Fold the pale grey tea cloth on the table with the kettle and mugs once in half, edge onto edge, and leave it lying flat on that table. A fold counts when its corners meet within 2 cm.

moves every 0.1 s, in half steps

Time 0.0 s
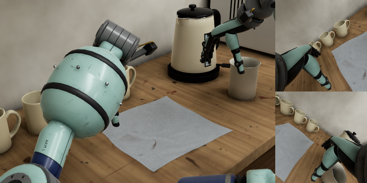C527 R555594473500600501434499575096t515488623i521606624m504606625r487607622e646579470 L477603427500600500566500425096t515512623i521394624m504394625r487393622e467586336

R502498497 L502498497
R498498496t500503501i500497501m500496500r500496500 L506498499t500497501i500503501m500504500r500504500
R489498495t500507501i500493501m500493500r500493500 L509498504t500493501i500507501m500507500r500507500
R480500494500502500500t500510501i500490501m500490500r500490500 L515500507500502500500t500490501i500510501m500510500r500510500
R474502493t500511500i500489500m500489500r500490500 L518500509t500489500i500511500m500511500r500511500
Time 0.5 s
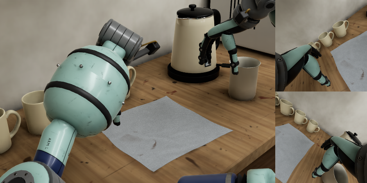C527 R552594473500600501434500576090t515495624i521598626m504600625r488600622e643580471 L479603428500600500566500425089t515505624i521402626m504400625r488400622e467586338

R468504491t500511500i500490500m500489500r500489500 L520502513500502500500t500489500i500510500m500511500r500511500
R463508491500502500500t500511500i500490500m500489500r500489500 L524504515t500489500i500510500m500511500r500511500
R462514490t500511500i500489500m500489500r500489500 L526506514502502501500t500489500i500511500m500511500r500511500
R460520489502502501500t500511500i500489500m500489500r500489500 L528510516t500489500i500511500m500512500r500511500
R463528488500504500500t500504500i500499500m500499500r500495500 L528514516500504500500t500496500i500501500m500501500r500505500
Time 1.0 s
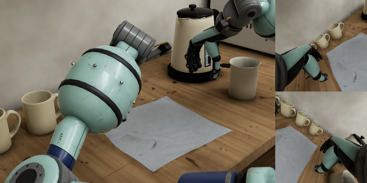C527 R541599470500600501436500577053t515512624i521580626m504581625r488581622e632582471 L485605433500600500564500423053t515488624i521420625m504419625r488419622e469587343

R466534490t500508500i500497500m500499500r500495500 L524520515t500491500i500503500m500501500r500505500
R472540492499502502500t499500500i500498500m500498500r500499500 L520524513500502500500t499500500i500502500m500502500r500501500
R478542493501502503500t500499500i500499500m500498500r500498500 L518526509500502500500t500501500i500501500m500501500r500502500
R483542494502502501500t500503500i500497500m500497500 L515526507500504500500t500497500i500503500m500503500
R490542494500504500500t500501500i500498500 L511528505t500499500i500502500
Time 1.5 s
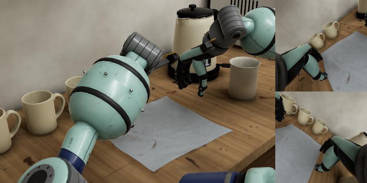C527 R534610469500600501438500578049t515515624i521579626m504580625r488579622e626587470 L490613436500600500562500422049t515484624i521421626m504420625r488421622e472591346

R495538497t500502500i500498500 L508526503500502500500t500497500m500501500
R497534498t500506499i500496499m500497499 L507522500502502501500t500494499i500505499m500503499
R499528497t500499500i500500499m500499500 L504518498502502501500t500501500i500500499m500501500
R502522497500502500500t500499500i500501500m500499500e497508498 L502514497500502500500i500499500
R502512497 L501508498
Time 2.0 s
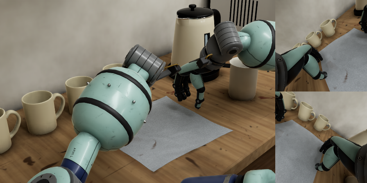C527 R533618469500600500439500579046t515517624i521577625m504578625r488579622e627592469 L490618437500600500561500420046t515483624i521423625m504422625r488421622e472594345

hold
hold
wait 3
R502496497 L505496496
hold
R502496497
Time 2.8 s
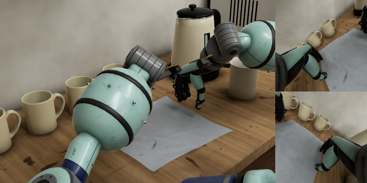C527 R533618468500600500439500580047t515516624i521578625m504578625r488579622e627591469 L491618437500600500561500420047t515484624i521422625m504422625r488421622e472595345

hold
hold
R501504498 L502504497
R500510500 L502512497
R498520499 L502522497
R498528499 L504528498
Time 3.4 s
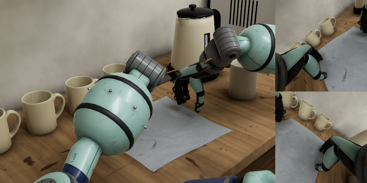C527 R533621469500600500439500580047t515516624i521578625m504578625r488579622e627593469 L491622436500600500561500420047t515484624i521422625m504422625r488421622e472596344

R501532498 L504532498e504512500
R502530497 L501530498
R502522497 L499524497
R501514498 L501516498
R502510497 L501508498
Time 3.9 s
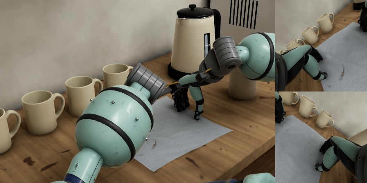C527 R533627469500600501439499580047t515516624i521578625m504577625r488579622e628596468 L491628436500600500561500420047t515484624i521422625m504422625r488421622e473599342

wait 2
L501506498
R501508498t501501500i500498500m500499500r500498500 Lt500498500i500502500m500502500r500502500
Rt500505500i500495500m500496500r500495500 Lt500495500i500505500m500505500r500505500
Rr500495500
Rm500496500r500495500 Li500505500m500505500r500505500
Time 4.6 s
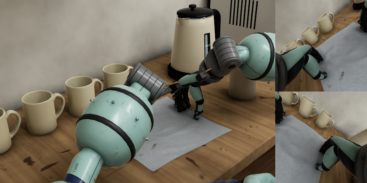C527 R533627469500600500439499580041t515518624i521575625m504574625r488574622e628596468 L491628436500600500561500420042t515483624i521426625m504426625r488426622e473599342

Rt500504500i500495500m500496500r500495500 Lt500495500i500505500m500505500r500505500
Rt501504500m500496500r500495500 Li500505500m500505500r500505500
Ri500495500m500496500r500495500 Lt500495500i500505500m500505500r500505500
Rt501505500i500495500m500496500r500495500 Lt500494500i500505500m500505500r500505500
Ri500495500m500496500r500495500 Li500505500m500505500r500505500
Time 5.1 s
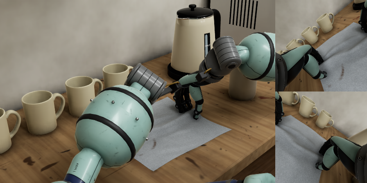C527 R533627469500600500439499580033t515521624i521570625m504569625r488567622e628596468 L491628436500600500561500420033t514481625i521433625m504434625r488433622e473599342

Rt500505500i500495500m500496500r500495500 L500508500t501493500i500505500m500505500r500505500
Rt500505500i500495500m500496500r500495500 Lt501493500i500505500m500505500r500505500
Rt500506500i500495500m500496500r500495500 Lt501492500i500505500m500505500r500505500
Rt500506500i500495500m500496500r500495500 Lt501491499i500505500m500505500r500505500
Rt500506500i500495500m500496501r500495500 Lt501490499i500505500m500505500r500505500
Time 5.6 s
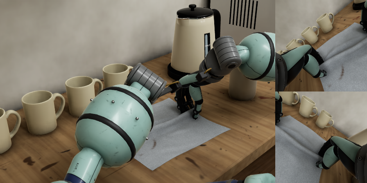C527 R533626468500600500439500579023t515524625i521563625m504562625r488559622e628596468 L491628436500600500560500420021t515477625i521441626m504441625r488441622e473599342

Rt500507500i500495500m500496501r500495500 Lt501490499i500506500m500505500r500505500
Rt500508499i500495500m500495500r500494500 Li500506500m500505500r500505500
Rt501509499i500495500m500494500r500494500 L501508498t500494500i500506500m500505500r500505500
Rt501509499i500494500m500494500r500494500 Lt500494500i500506500m500505500r500505500
R503508499i500494500m500495500r500494500 Lt500494500i500506499m500505500r500505500
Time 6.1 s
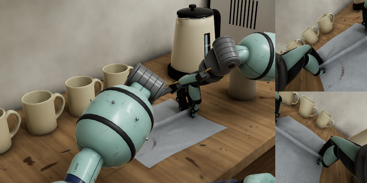C527 R533626469500600500439500580009t515532624i521556626m504555625r488551622e628596468 L491628436500600501560500420006t515469625i521448626m504448626r488448622e473599342

Rt500505500i500494500m500495500 Lt500493500i500506499m500505500r500505500
Rt500504500i500494499m500495500 Lt500492500m500504500
Rt500505500i500494499m500495500 Lt500491499
Rt500505500m500496500 Lt500489499
Rt500504500i500496499 Lt500488499
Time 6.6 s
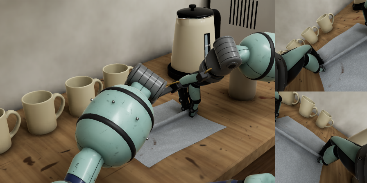C527 R533626469500600500439500580000t515537625i521551626m504548626r488547622e628596468 L491628436500600500560500420000t515464626i521451625m504453626r488453622e473599342

Rt500506498m500498499 Lt500491498i500499500m500501499
Rt501511496i499493497m500496498 Lt501488496i499503499m500503498
Rt501514495i499491497m500495498 Lt501482494i499508497m500505497
Lt502480494i499509497
hold
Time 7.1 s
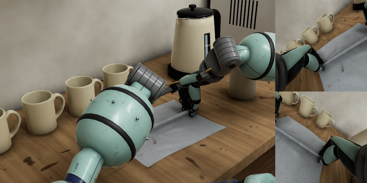C527 R533626468500600500439500579000t515538625i521550625m503547625r488547622e628596468 L491628436500600500560500420000t514462626i521450625m503452626r488453622e473599342

hold
R501506498 L498508499
R501498498 L499500497
R502488497 L500490496
R503470495 L503472495
R505456492 L507456493
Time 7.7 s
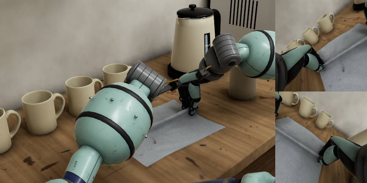C527 R533624468500600500439500579000t515538625i521550625m503547626r488547622e627595468 L491625436500600500561500420000t515462626i521450625m503452626r488453622e472598343

R510444485 L514444485
R516438479 L518438479
R521434471e493470507 L524434470
R526434462 L529434462
R535438453e496468507 L534438455e492464502
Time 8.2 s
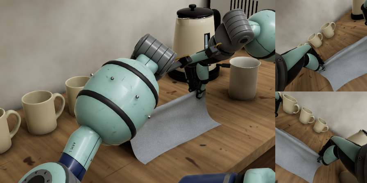C527 R538608462500600500439500580000t515538625i521550625m503547626r488547622e626587470 L496609430500600500561500420000t515462626i521450625m503452626r488453622e471591344

R538444448e502454508 L538444451e486448496
R537452450e509442508 L540454449e483438489
R537464450e508444505 L538464451e485440486
R534476455e512452503 L534474455e488450485
R525484464e509464501 L527484465e491464487
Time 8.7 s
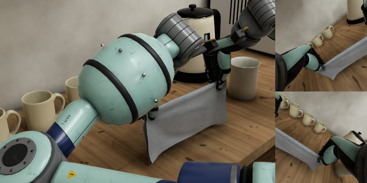C527 R547597449500600501439499579000t515538625i521550625m503547626r488547622e630572472 L506598417500600500561501420000t515462626i521450625m503452626r488453622e467575341

R516490479e504482500 L516492479e497480493
hold
hold
hold
hold
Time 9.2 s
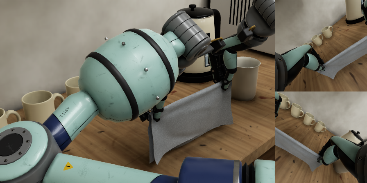C527 R549596447500600500439500580000t515538625i521550625m503547626r488547622e631569472 L507598415500600500561500420000t515462626i521450625m503452626r488453622e466572340

hold
R500500496
hold
hold
hold
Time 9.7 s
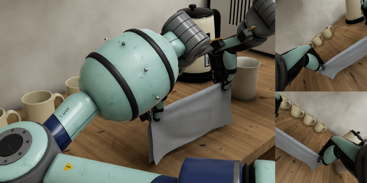C527 R549596447500600500439500579000t515538625i521550625m503547626r488547622e630569472 L507598415500600500561500420000t515462626i521450625m503452626r488453622e466572340

hold
hold
hold
hold
hold
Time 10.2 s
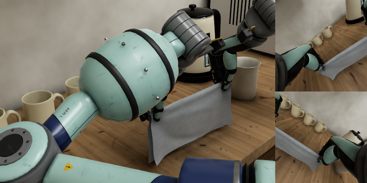C527 R549596447500600500439500579000t515538625i521550625m503547626r488547622e630569472 L507598415500600500561500420000t515462626i521450625m503452626r488453622e466572340

hold
hold
hold
hold
hold
R494502506498500499500 L496502507498500499500
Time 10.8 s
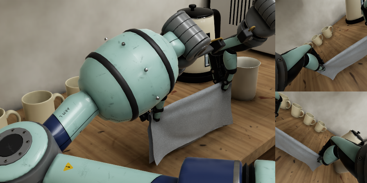C527 R549596447500600500439500579000t515538625i521550625m503547626r488547622e630569472 L507598415500600500561500420000t515462626i521450625m503452626r488453622e466572340

R486506517495500497500 L488506519495500497500
R479512529490500494500 L479512529491500492500
R472516537488500492500 L474516538489500491500
R468520543487500491500 L468520543488500490500
R464524548486500489500 L464524548486500489500
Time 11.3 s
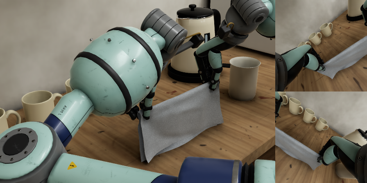C527 R543600455507599491440511579000t515538625i521550625m503547626r488547622e628572472 L501601423507599491560489421000t515462626i521450625m503452626r488453622e467574343

R462528552484500488500 L462528552484500488500
R461534553483500489500 L462532552483500489500
R463540550483500489500 L463538550483500489500
R465544547484500488500 L464544548484500488500
R469546542486500489500e449512491 L469548542484500488500
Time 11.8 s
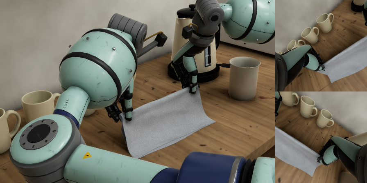C527 R532610469519595475442531575000t515538625i522550626m503547626r488547622e619576470 L491611437519595475558469424000t515462626i521450626m503452626r488453622e472577352

R472548537486500489500 L472548537486500489500
R478544531487500491500 L478544531488500490500
R481540526488500492500 L481538526490500494500
R485532519492500495500 L485530519492500495500
R490522512495500497500 L491522513493500496500
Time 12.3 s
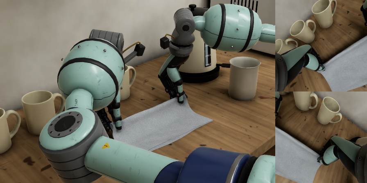C527 R526622477528589464446546570000t515538625i522550626m503547626r488547622e609579468 L484623446527589464554455429000t515462626i521450626m503452626r488453622e479580362

R497510505 L498512503
R500502500
hold
hold
Rm501497498 Lt502482494
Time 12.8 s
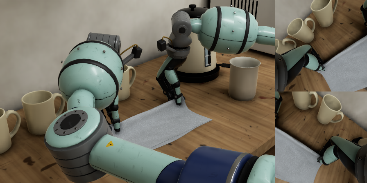C527 R525623478528589463446546570000t515538625i522550626m503547626r488547622e608579468 L483625446528588462553453430000t515462626i521450626m503452626r488453622e480580363

Rt500509497i499496498m501501499r500504500 Lt501488496i499504499m501500499r500497500
Rt500500499i500506500m500510500r500507499 Lt501499498i500495500m501491500r499489501
Rt500493500i500513501m500515500r500512500 Lt500506498i500487501m501488499r500486500
Rt500491501i500512500m500514500r500508500 Lt501508499i500487501m500486500
Rt500492501r500510500 Lt501508499i500487500m500491500r500493499
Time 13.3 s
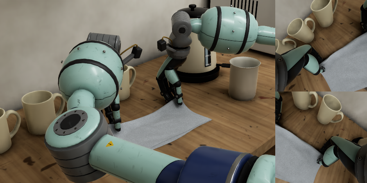C527 R525623478528589463446546570011t515534624i521560626m504560625r488557622e608579468 L483625446528588462553453430009t515465624i521442627m504441625r487440622e480580363

Ri500503499m500503500r500506500 Lt500504500i500495499
Rt500499500 Li500499499m500499500r500498500
R502496497i500499500 L501494498
R500484500505500503500t500497500i500503500m500503500r500504500 L499482502505500503500t500504500i500497500m500497500r500496500e509490508
R497468505512500508500t500499500i500501500m500501500r500501500 L500468504512500508500t500501500i500499500m500499500r500498500e502486501
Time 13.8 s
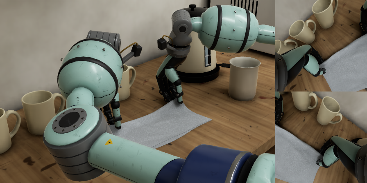C527 R524621479527590465445544571020t515530625i521564625m504564625r488565622e608579468 L483623447526590465554456428020t515471624i521435626m504436625r487435622e480579363

R499448502517500514500t500496500i500504500m500504500r500504500 L500450500520500513500t500504500i500496500m500496500r500496500e492484495
R503436495523500517500t500499500i500501500m500501500r500501500 L503438495523498517500t500501500i500499500m500499500r500499500e486482484
R508426488526500519500t500496500i500504500m500504500r500504500 L508426488526498519500t500504500i500496500m500496500r500496500
R515426481528500520500t500499500i499500500m501500500r500501500 L515426481528500520500t500501500i500499500m500499500r500499500
R519430474525500521500t500496500i500504500m500504500r500504500 L519430474528500520500t500504500i500496500m500496500r500496500
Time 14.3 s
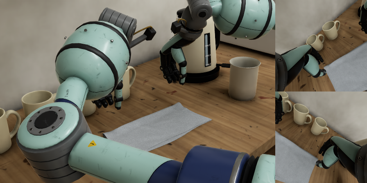C527 R525604478510599487440516578026t515526625i521567625m504567625r488568622e616573470 L484606446510599487560483422027t515474624i521432626m504432625r487432622e474573355

R522440469524500518500t500499500i500501500m500501500r500501500 L524440470524500518500t500501500i500499500m500499500r500499500
R521454471519500515500t500496500i500504500m500504500r500504500 L523454472519500515500t500504500i500496500m500496500r500496500
R517466477512500510500t500494500i500506500m500506500r500506500 L517468477512500510500t500507500i500494500m500494500r500494500
R510482488507500504500t500490500i500509500m500509500r500509500 L510482488507500504500t500510500i500491500m500491500r500491500
Rt500489500i500511500m500511500r500511500 Lt500511500i500489500m500489500r500489500
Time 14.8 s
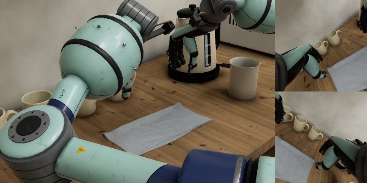C527 R529595473500600500439500579039t515520625i521574625m504574625r487575622e623570471 L487596441500600500561500421041t515481624i521425626m504425625r487425622e470571348

Rt500488500i500511500m500511500r500511500 Lt500512500i500489500m500489500r500489500
Ri500508500m500508500r500508500 Lm500492500
Ri500505500m500505500
Rr500502500
hold
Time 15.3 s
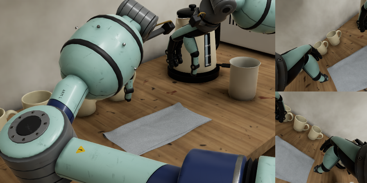C527 R529595473500600500439500579063t515508625i521586625m504586625r487586622e623570471 L488596441500600500561500421063t514492624i521414626m504414625r487414622e470571348

hold
hold
hold
L502498497
hold
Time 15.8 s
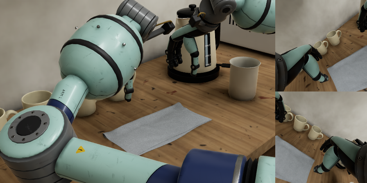C527 R529595473500600500439500579063t515508625i521586625m504586625r487586622e623570471 L487597441500600500561500421063t514493624i521414626m504414625r487414622e470571348

done
